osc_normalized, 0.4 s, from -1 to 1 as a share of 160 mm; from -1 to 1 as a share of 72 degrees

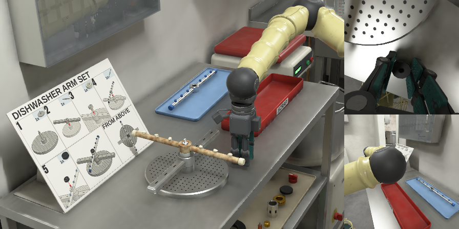R 530 71 33, 0 0 -100, 17 -99 0, 30. Camera -93 1357 906, 49 -74 -46, -85 -53 -6

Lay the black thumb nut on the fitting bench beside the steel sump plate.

[0.000, -0.001, -0.058, 0.000, 0.000, 0.000, 0.10]
